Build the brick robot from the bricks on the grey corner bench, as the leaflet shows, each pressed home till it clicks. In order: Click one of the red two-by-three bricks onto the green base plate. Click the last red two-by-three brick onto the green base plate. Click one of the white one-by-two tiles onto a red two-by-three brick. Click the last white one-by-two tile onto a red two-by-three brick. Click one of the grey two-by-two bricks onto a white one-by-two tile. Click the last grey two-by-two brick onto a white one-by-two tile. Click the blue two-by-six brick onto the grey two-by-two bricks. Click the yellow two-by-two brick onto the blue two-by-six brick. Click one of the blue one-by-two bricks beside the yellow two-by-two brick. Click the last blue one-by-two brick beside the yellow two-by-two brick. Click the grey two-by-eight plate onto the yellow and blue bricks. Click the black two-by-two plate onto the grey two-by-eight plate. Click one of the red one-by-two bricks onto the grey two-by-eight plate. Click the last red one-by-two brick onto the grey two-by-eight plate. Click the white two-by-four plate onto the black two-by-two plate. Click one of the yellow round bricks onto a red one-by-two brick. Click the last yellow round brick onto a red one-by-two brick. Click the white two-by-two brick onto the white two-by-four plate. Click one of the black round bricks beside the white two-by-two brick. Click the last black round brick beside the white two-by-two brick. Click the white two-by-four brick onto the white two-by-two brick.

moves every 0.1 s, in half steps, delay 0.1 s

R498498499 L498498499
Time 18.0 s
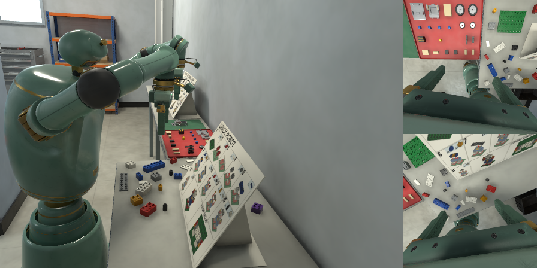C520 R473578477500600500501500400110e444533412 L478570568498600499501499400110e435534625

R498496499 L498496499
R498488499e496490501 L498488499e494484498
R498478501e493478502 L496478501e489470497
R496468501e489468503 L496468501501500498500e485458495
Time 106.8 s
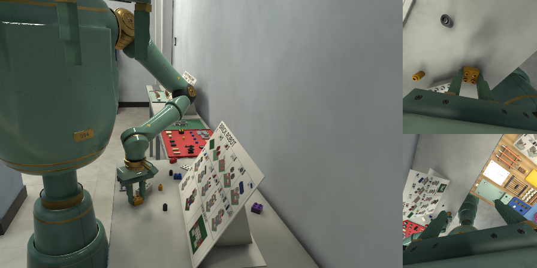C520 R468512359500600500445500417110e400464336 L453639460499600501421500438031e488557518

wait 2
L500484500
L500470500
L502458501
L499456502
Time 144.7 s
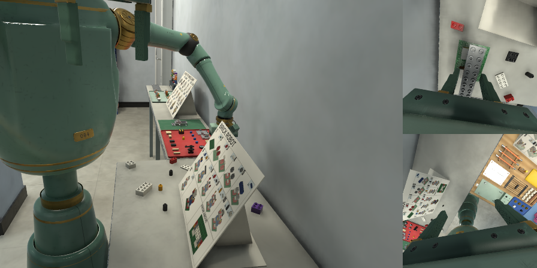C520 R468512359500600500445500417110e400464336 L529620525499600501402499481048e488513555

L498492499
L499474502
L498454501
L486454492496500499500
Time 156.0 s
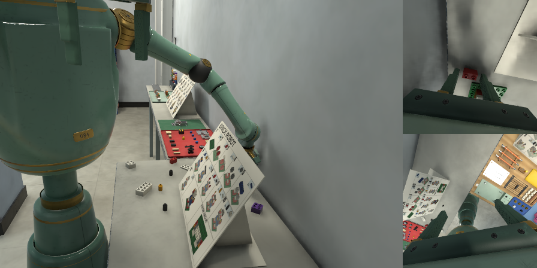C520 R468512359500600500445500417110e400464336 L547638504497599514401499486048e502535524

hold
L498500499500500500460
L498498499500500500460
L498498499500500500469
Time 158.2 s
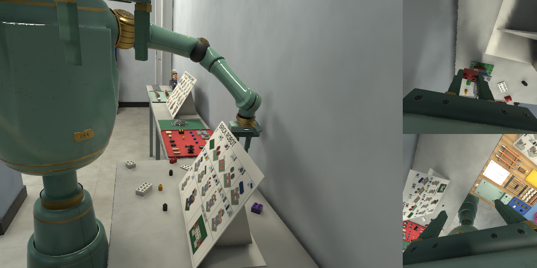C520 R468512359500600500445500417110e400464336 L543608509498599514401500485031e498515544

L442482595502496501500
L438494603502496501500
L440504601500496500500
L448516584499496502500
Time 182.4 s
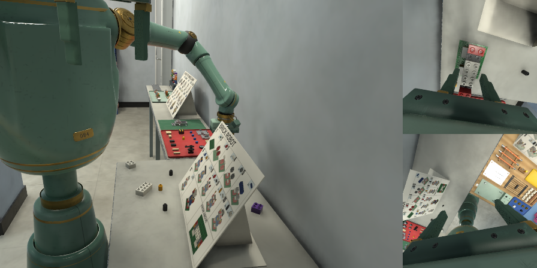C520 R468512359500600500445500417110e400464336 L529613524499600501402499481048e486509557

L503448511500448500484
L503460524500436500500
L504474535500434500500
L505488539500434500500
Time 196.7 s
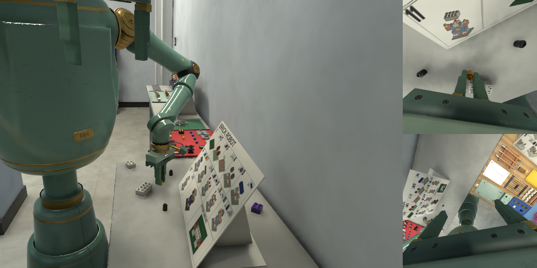C520 R468512359500600500445500417110e400464336 L470630482498600500451499413014e490538541

hold
hold
hold
L502480509500504500500
L506460521500510500500
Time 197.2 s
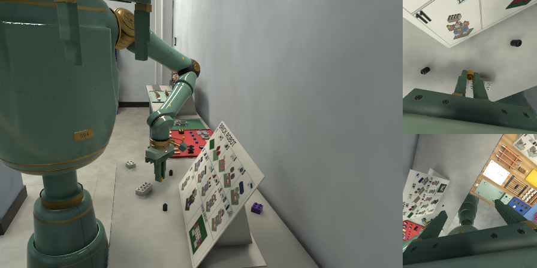C520 R468512359500600500445500417110e400464336 L470629482498600500451500413014e490537541

L518450545500518500500
L530450567500524500500
L542452582500528500500
L555454581500530500500
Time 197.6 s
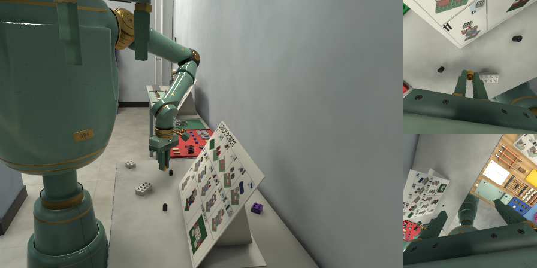C520 R468512359500600500445500417110e400464336 L474620491499600501441500419014e489526550

L565458576500532500500
L573462570500534500500
L582466562500536500500
L589468552500538500500
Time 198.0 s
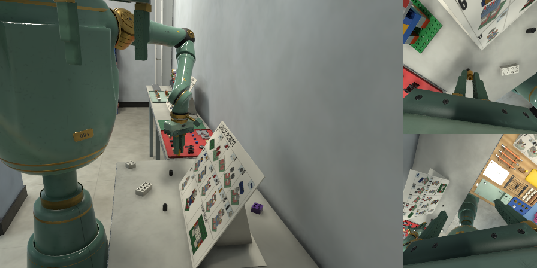C520 R468512359500600500445500417110e400464336 L489610508498600501422499438014e481504561

L595470539500538500500
L597470525501536498500
L602472510501534498500
L603476497502534501500
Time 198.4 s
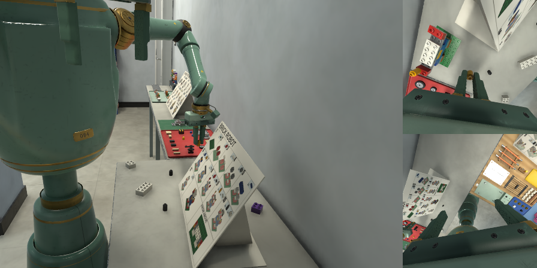C520 R468512359500600500445500417110e400464336 L509604516499600501408499460014e481502562

L603480483500530500500
L597488475501526498500
L572508476501520498500
L545528482501512498500
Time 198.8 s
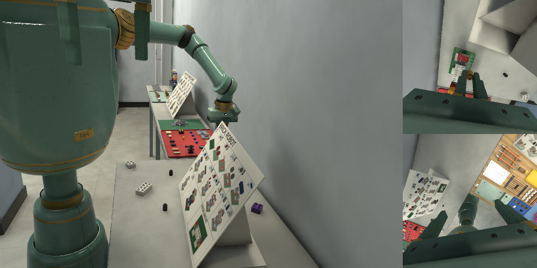C520 R468512359500600500445500417110e400464336 L527601513498600501403499478014e486507558

L520538489501506498500
L506538495
L500526500e509506490
L499514504
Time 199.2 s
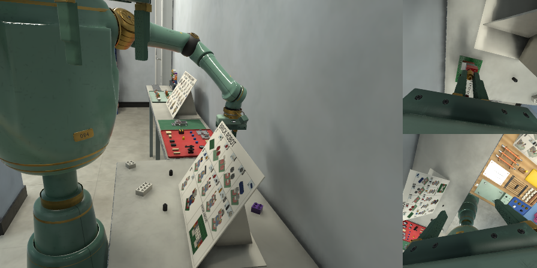C520 R468512359500600500445500417110e400464336 L534608510499600501401499484014e491514552

L499504502
L498502501
hold
hold
hold
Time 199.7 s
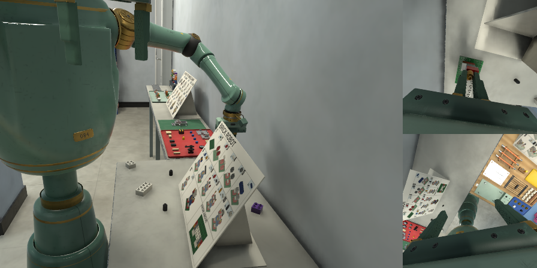C520 R468512359500600500445500417110e400464336 L534609510499600501401499484014e491514552

L499506504
L500510506
L503508503
hold
L498502499
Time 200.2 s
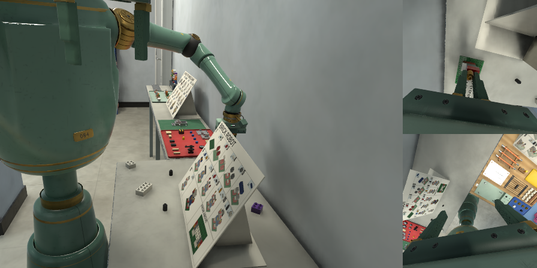C520 R468512359500600500445500417110e400464336 L534610511499600501401499484014e491514552

L494502500
L493502502
hold
hold
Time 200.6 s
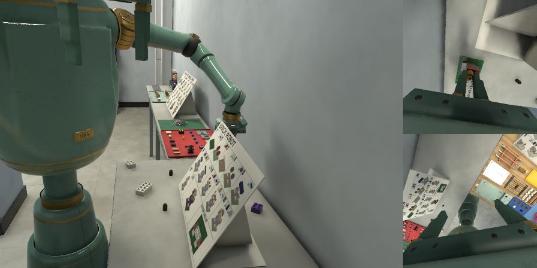C520 R468512359500600500445500417110e400464336 L533610511499600501401500484014e491514552

hold
hold
L500498500
L502494499
L502498499
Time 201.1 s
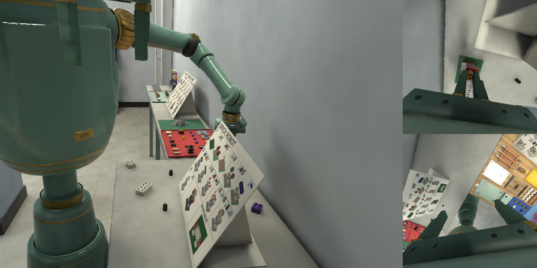C520 R468512359500600500445500417110e400464336 L533610511499600501401499484014e491514552

L502502501
L502504499
L504500499
L500502500
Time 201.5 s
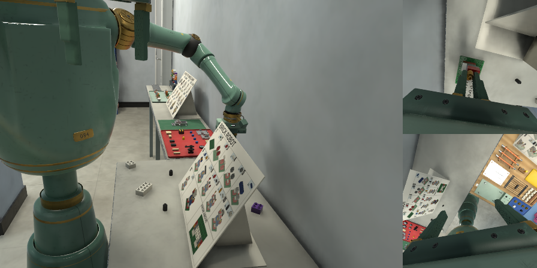C520 R468512359500600500445500417110e400464336 L534610511499600501401499484014e491514552

L493502502
L491502502
hold
hold
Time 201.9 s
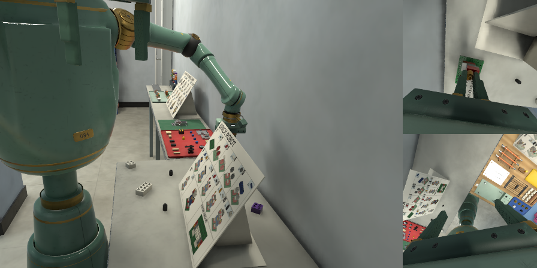C520 R468512359500600500445500417110e400464336 L533610511499600501401500484014e491514552

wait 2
L500498500
L500496500
L502498499
L501502498
L502504499
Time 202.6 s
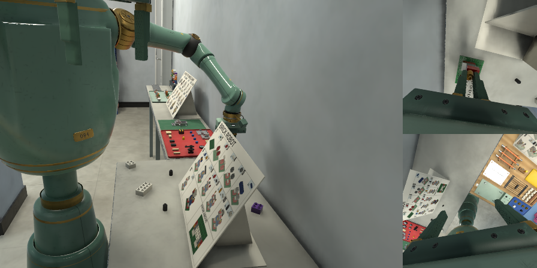C520 R468512359500600500445500417110e400464336 L534610511499600501401499484014e491514552

L504502499
L500502500
L493500502
hold
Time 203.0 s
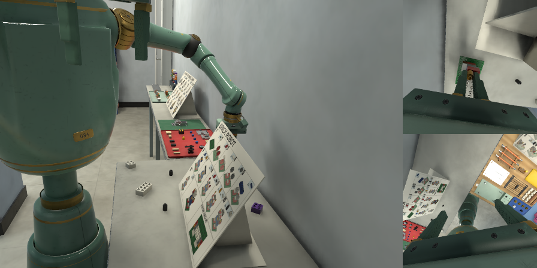C520 R468512359500600500445500417110e400464336 L534611511499600501401499484014e491514552

hold
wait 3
L500504500
L498508501
L498510501
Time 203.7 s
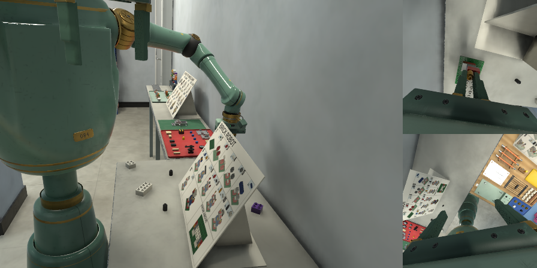C520 R468512359500600500445500417110e400464336 L533611511499600501401499484014e491514552

hold
L500508500
hold
hold
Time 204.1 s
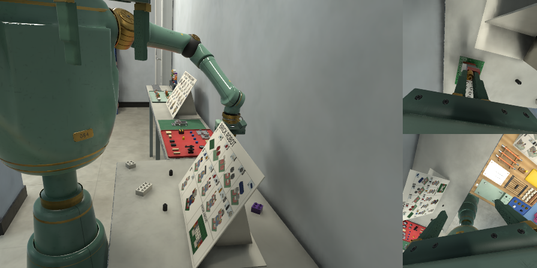C520 R468512359500600500445500417110e400464336 L533611511499600501401499484014e491515552

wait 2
L499502502
L500500500500500500517
L500498500
hold
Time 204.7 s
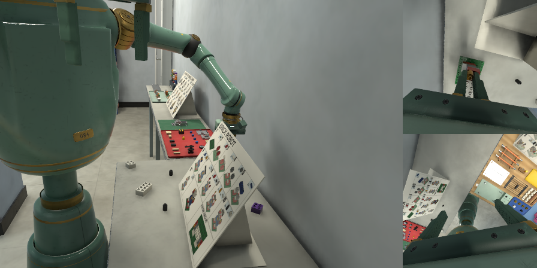C520 R468512359500600500445500417110e400464336 L533611511499600501401499484014e491515552

hold
hold
hold
hold
hold
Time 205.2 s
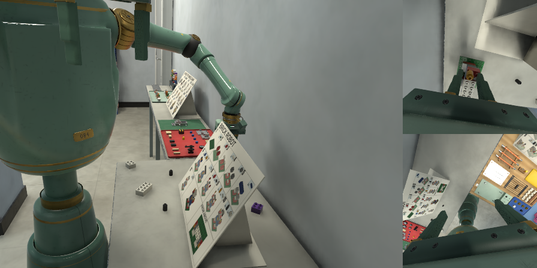C520 R468512359500600500445500417110e400464336 L533611511499600501401499484031e491515552

L498496499
L498480501
L494462505
L480458513500498500500
L458466523500494500516
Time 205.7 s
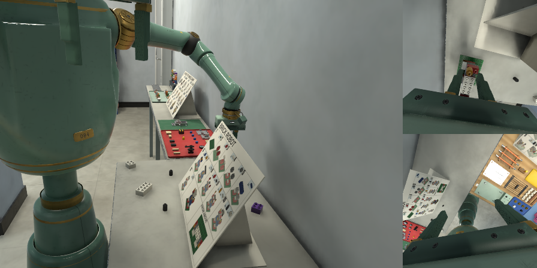C520 R468512359500600500445500417110e400464336 L532605512499600501401500483031e489511555

L430484533500490500500
L409502539499486502500
L397514538499484502500
L394518533500484500500
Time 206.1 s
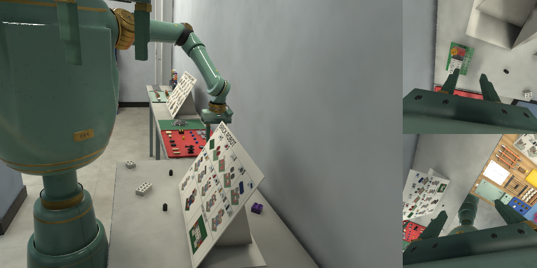C520 R468512359500600500445500417110e400464336 L514605520499600501403500474047e480502562

L396518527500484500500
L396518525499482502500
L395520523499482502500
L396520519500482500500
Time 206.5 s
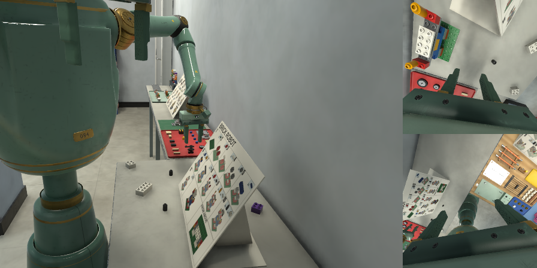C520 R468512359500600500445500417110e400464336 L495608524499600501407500463047e476497564

L397520515500482500500e484496510
L398522513499480502500e488510507
L397522511499480502500
L395522508500482500500
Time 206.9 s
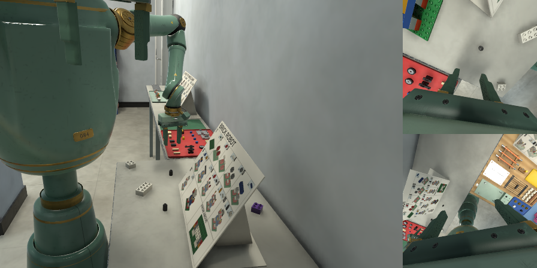C520 R468512359500600500445500417110e400464336 L474613528499600501413499451047e473496566

L396522504500482500500
L399524501500482500500
L398528499500484500500
L399530495500486500500e534584470
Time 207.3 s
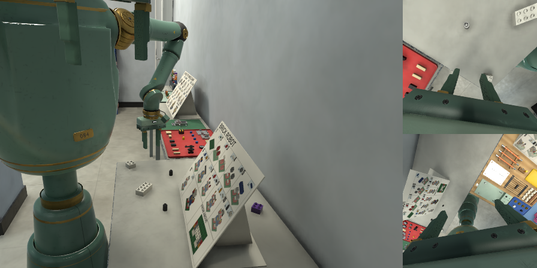C520 R468512359500600500445500417110e400464336 L452618529499600501420500440047e476503565

L409532491500486500500e518590474
L424534490499488502500e498586479
L450534491500492500500e494566484
L475530494500494500500
